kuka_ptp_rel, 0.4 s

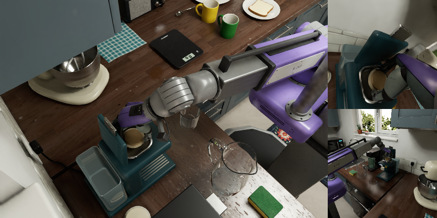R joints -84 105 148 -25 -75 42, 192 698 248, 1 3 -100, 74 67 3, 59, tips 15 9 122, 24 82 123, 6 83 122, -8 28 64, -17 31 57. Torso joints 694. Camera -155 865 952, 43 -35 -83, -63 -77 0

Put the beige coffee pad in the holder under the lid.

PTP_REL {A1 0.10, A2 -0.57, A3 1.6, A4 -0.01, A5 0.56, A6 0.15}
GRIP(44.0)
